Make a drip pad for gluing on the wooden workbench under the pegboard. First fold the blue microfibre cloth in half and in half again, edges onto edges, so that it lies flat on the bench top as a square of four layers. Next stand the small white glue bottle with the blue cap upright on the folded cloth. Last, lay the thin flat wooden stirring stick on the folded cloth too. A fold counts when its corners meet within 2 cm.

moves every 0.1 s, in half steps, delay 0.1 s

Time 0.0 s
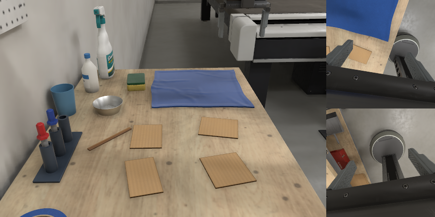C528 R669555455500600500600500498110e721455422 L557561470500600500600500498110e542476411

hold
R500504500 L500504500
R500514500e500516500 L500514500e500516500
R502530500e500532500 L500530500e500532500
R502546500e500546500 L500546500e500546500
R500556500e498550504 L502556500e498550502
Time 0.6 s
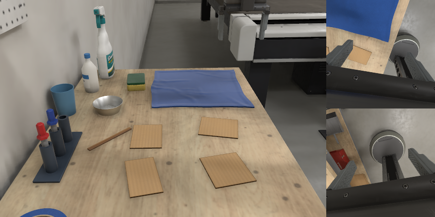C528 R669558455500600500600500498110e721458422 L557564470500600500600500498110e542479411

R500558500e498550506 L502558500e498552502
R500550500e500548502 L500550500e498548500
R500548500e500546500 L500546500e500548500
R500544500e500546498 L500544500e500546500
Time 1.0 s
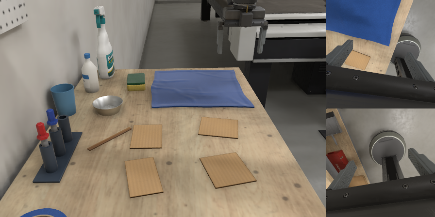C528 R669569455500600500600500498110e721468423 L557575470500600500600500498110e541488411

R500546500e500546500 L500546500e500546500
R500544500e502546500 L500546500e500546500
R500544500e502546500 L500544500e500544498
R502542500e502544498 L502542500e500544498
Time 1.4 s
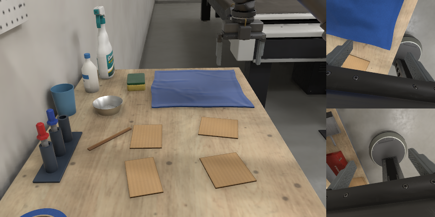C528 R669578455500600500600500498110e721477423 L557584470500600500600500498110e541498411

R502538500e502542494 L502536498e502542498
R502524500e502532492 L500524498e504532496
R500510500e502516496 L500508500
hold
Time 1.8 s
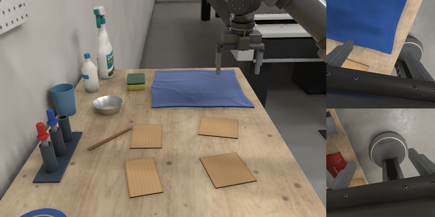C528 R669585455500600500600500498110e721485422 L557591470500600500600500498110e542505411

hold
hold
L500502500
R500498498 L496502500500500500489
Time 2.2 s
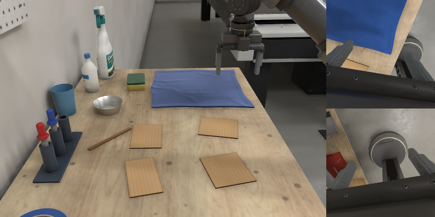C528 R669585455500600500600500498110e721485422 L557591470500600500600500498110e542506410

R502480498 L470504495
R506460498 L436506491500500500475
R508446498 L403508487
R508444494 L383510484500500500476
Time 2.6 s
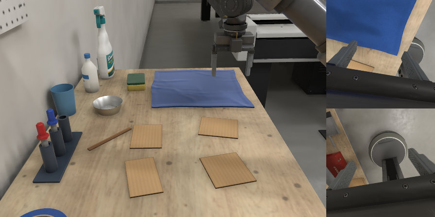C528 R670580455500600500600500498110e723484420 L549592469500600500600500498088e540507409

R508450496 L375512484
R510460496 L373512484500500502484
R510474498 L375512484
R510484498 L375512484500500502485
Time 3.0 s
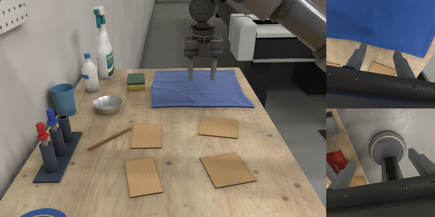C528 R671571454500600500600500498110e726481415 L525594466501600500600499498055e535511405

R510494498 L375512484
R510502498 L379512484500500502492
R508510498 L399508487
R506514498 L422506492
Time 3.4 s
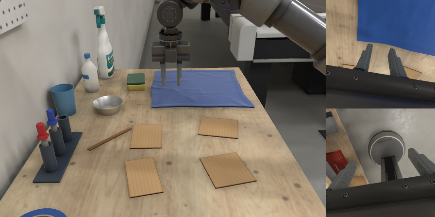C528 R673570453500600500600500498110e728480414 L502596463501600500600499498034e533515407

R504510498 L454502496
hold
L496500498
hold
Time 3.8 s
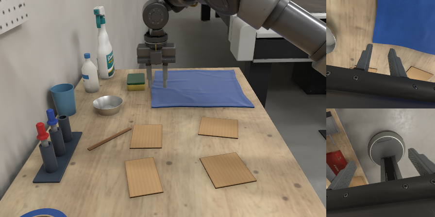C528 R674572453500600500600500498110e728480415 L494597462500600500600500498034e533518411

hold
L502524502
L502548502
L500564500
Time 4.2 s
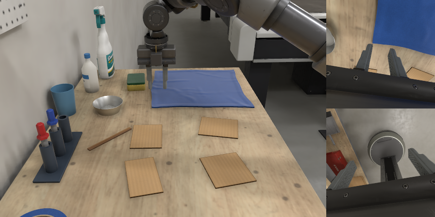C528 R674572453500600500600500498110e728480415 L494599462500600500600500498034e532518411

L498560500
L500548500
R502500500 L500536500
L502528500
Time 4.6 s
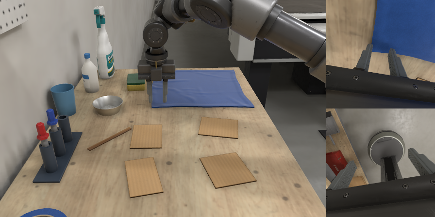C528 R673572453500600500600500498110e728480415 L494610462500600500600500498034e529524411

L500524500
L500516500
hold
L500508500
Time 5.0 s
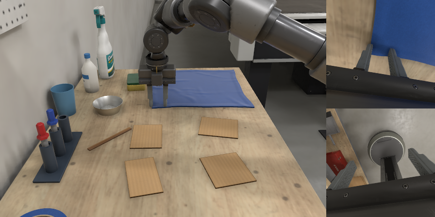C528 R674572453500600500600500498110e728480415 L494613462500600500600500498034e528526410

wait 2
L504508500498500500490
L506508500498500500490
L510508500500500500490
L510506500
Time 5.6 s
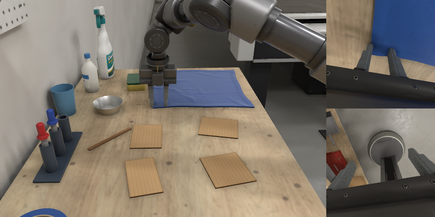C528 R674572453500600500600500498110e728480415 L495613462500600500600500498026e528526411

L508506500500500500490
L510506500498500498490
L510506500498500500493
L510506500500500500493
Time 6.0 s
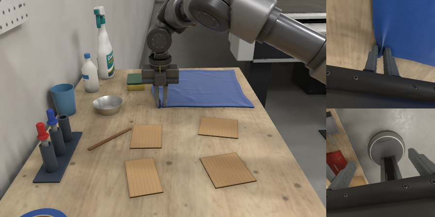C528 R674572453500600500600500498110e728480415 L496613462500600500600500498008e527526410

hold
L502506498
hold
hold
L512488497
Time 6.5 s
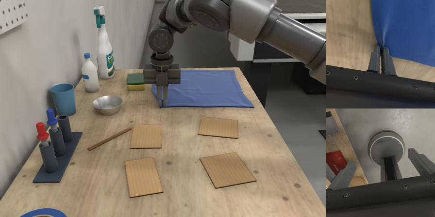C528 R674572453500600500600500498110e728480415 L497613463499600501600501498006e527526409

L526468497
L542450498
L554442499
L564446497
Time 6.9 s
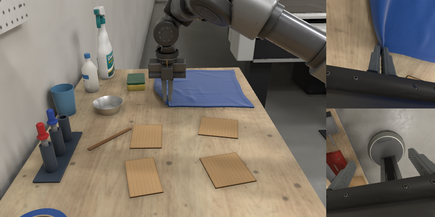C528 R673572453500600500600500498110e728480415 L503607462500600500600500498005e528522406

L570456499
L574468498
L574478498
L568482499e516474491
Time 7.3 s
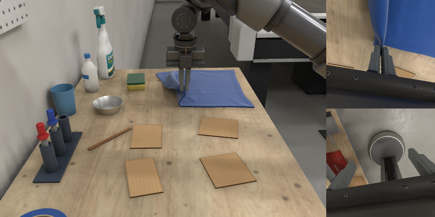C528 R674572453500600500600500498110e728480415 L516599462499600501600501498005e530517402

Re504502506 L556486497e520468497
L534492498e516476499
hold
hold
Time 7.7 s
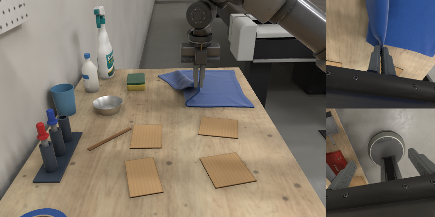C528 R674572453500600500600500498110e729480415 L526597462499600500600501498005e533511401

hold
hold
hold
L530502497
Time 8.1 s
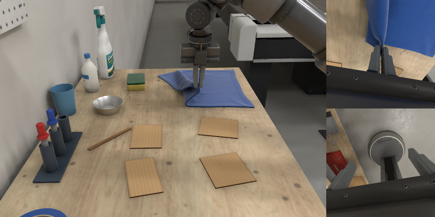C528 R674572453500600500600500498110e729480415 L525597462500600500600500498005e533511401

L558508491
L580512490
L584516490
L586524492
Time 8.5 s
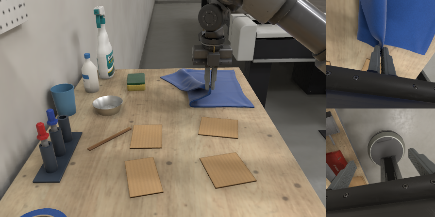C528 R674572453500600500600500498110e729480415 L536599460499600500600501498005e533511400

L580530494
L570534497
L556532499
L546528500
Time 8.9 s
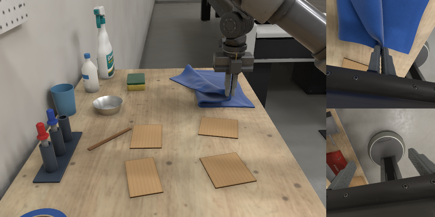C528 R674572453500600500600500498110e729480415 L551605459499600500600501498005e533512403

L540524500500500498500
L534524498
L526520499500500498531
L516512499
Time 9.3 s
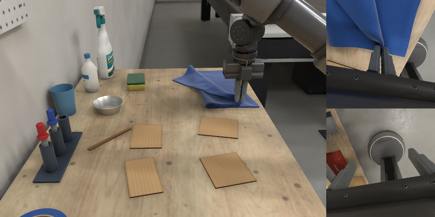C528 R674572453500600500600500498110e729480415 L558610459500600500600500498005e535513408

hold
hold
hold
hold
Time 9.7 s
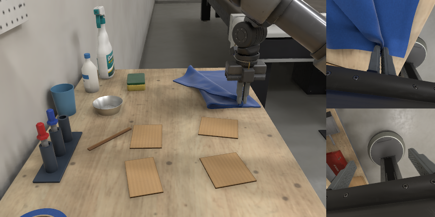C528 R674572453500600500600500498110e729480415 L560611459500600500600500498005e535513409

hold
hold
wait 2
L504500500
L518500499
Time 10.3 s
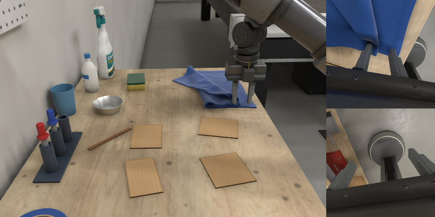C528 R674572453500600500600500498110e729480415 L560611459500600500600500498036e535513409

L536498498
L546492498
L548484498
L544474498
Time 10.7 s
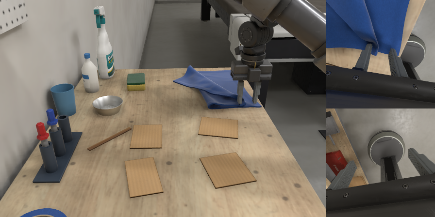C528 R674572453500600500600500498110e729480415 L565610459500600500600500498036e537512411

L538464500
L522450501
L508442500
L500458500
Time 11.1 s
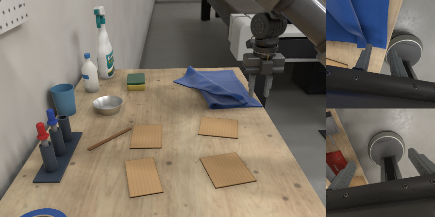C528 R674572453500600500600500498110e729480415 L572604459500600500600500498036e541507411

L498482498
hold
hold
hold
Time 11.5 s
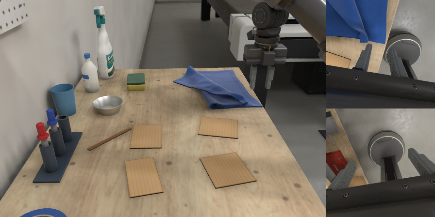C528 R674572453500600500600500498110e729480415 L572598459500600500600500498036e542504409

L479498521504492504500
L454496544506482508500
L431496565510474510500
L419498574512470509500
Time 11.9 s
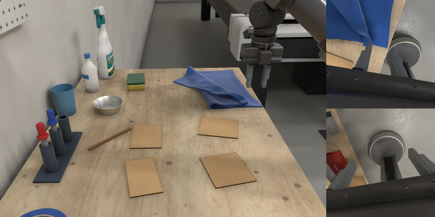C528 R674572453500600500600500498110e729480415 L568598463498600502600502503036e543504409

L414498578514468509500
L412496578517468511500
L414496578519468511500e493526526
L416496578518468509500e487536531
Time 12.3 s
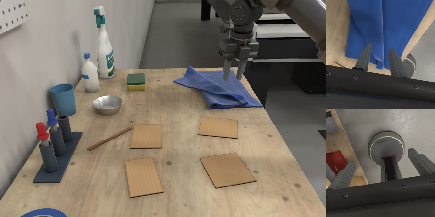C528 R674572453500600500600500498110e729480415 L552598477491599510597506524036e543506414

L414496580518468507500
L412496580518468507500
L414496580520468507500
L416494578520470507497
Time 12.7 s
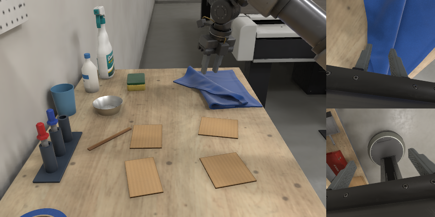C528 R674572453500600500600500498110e729480415 L536597493483597518589507545036e542512420

L416494578520470507497e500540542
L419496574520472505497
L433498561518476503500
L450498546514482503500
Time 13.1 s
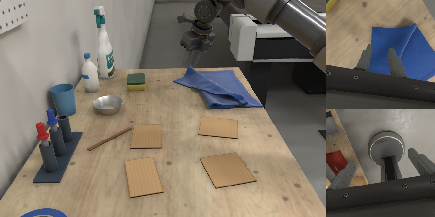C528 R674572453500600500600500498110e729480415 L520596507476594526578503562033e543519429

L473496525
L490496510504496502500
hold
hold
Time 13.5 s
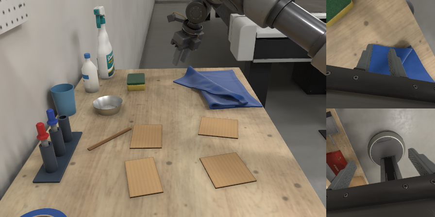C528 R674572453500600500600500498110e729480415 L513596513472592529573500569033e544522433

hold
L500524500
L500548498
L500564496
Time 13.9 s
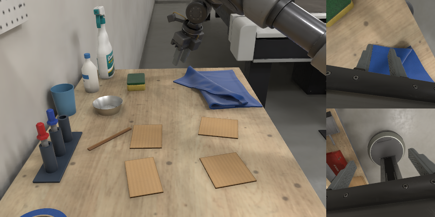C528 R674572453500600500600500498110e729480415 L513597514472591529573500569033e544522433

L500562498
L500550498
L502536500
L502526500
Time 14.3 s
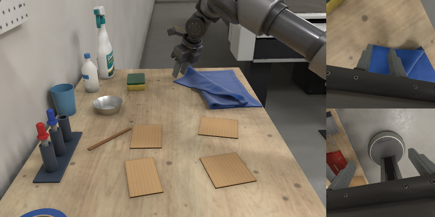C528 R674572453500600500600500498110e729480415 L513609513472591529573500569033e541528433

L502524500
L500516500
hold
hold
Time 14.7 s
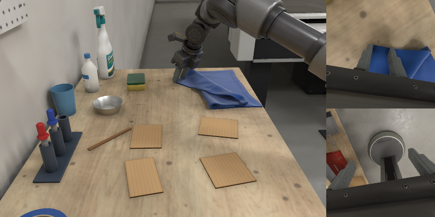C528 R674572453500600500600500498110e729480415 L513612513472591530573500569033e540530434

hold
L502506502500500500490
L504506504500500500490
L506506506498500500490
L506506508498500500490
